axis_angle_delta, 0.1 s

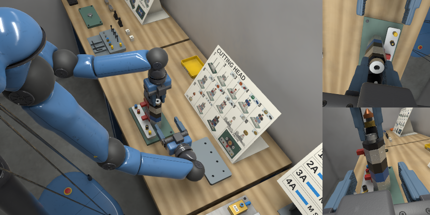R 460 -295 144, 38 92 -1, 92 -38 0, 76. L 493 -216 202, 0 0 -100, -92 38 0, 28. Base. Camera -49 -723 1105, 46 41 -79, 67 -74 0

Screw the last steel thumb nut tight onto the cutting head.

right position: 0.0 0.1 0.0; rotation: -0.80 -0.59 0.04 0.1
left position: -0.1 -0.2 0.1
base: 0.0 0.0 0.0
